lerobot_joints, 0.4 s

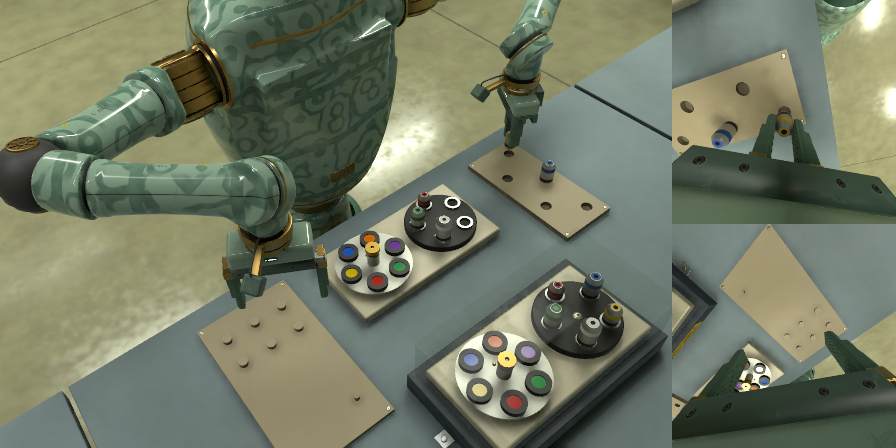R joints 130 62 -114 116 -109 106 -133, 431 -298 1043, 0 0 -100, -49 -87 0, 108. L joints 115 82 -122 142 107 -94 -31, 308 317 912, 0 0 -100, -86 50 0, 23. Torso joints 300. Camera 936 -494 1764, -58 34 -74, 58 81 -8
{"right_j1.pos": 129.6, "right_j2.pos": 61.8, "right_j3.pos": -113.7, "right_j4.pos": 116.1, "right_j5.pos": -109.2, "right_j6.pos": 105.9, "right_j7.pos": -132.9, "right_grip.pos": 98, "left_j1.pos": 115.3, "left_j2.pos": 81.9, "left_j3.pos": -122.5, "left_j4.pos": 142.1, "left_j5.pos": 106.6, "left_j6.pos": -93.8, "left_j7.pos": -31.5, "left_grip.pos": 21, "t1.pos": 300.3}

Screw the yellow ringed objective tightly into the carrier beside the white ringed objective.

{"right_j1.pos": 129.1, "right_j2.pos": 61.8, "right_j3.pos": -113.8, "right_j4.pos": 116.1, "right_j5.pos": -109.3, "right_j6.pos": 105.5, "right_j7.pos": -132.7, "right_grip.pos": 98, "left_j1.pos": 115.9, "left_j2.pos": 68.1, "left_j3.pos": -116.6, "left_j4.pos": 139.3, "left_j5.pos": 114.3, "left_j6.pos": -93.8, "left_j7.pos": -22.0, "left_grip.pos": 15, "t1.pos": 302.9}
